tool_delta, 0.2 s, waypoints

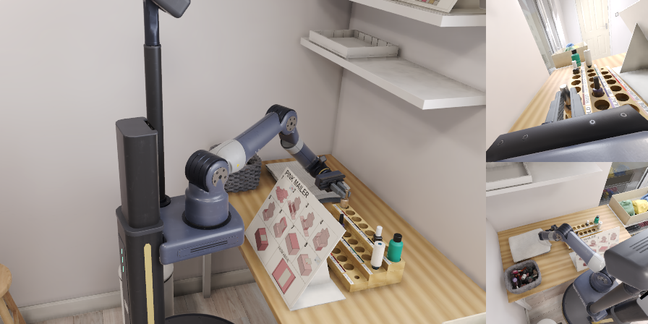R 427 895 1605, 47 12 -87, -88 0 -47, 15. Base. Camera 1034, 2 44 90, 100 -4 0

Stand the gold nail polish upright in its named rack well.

R495499500500500500495 B500500500
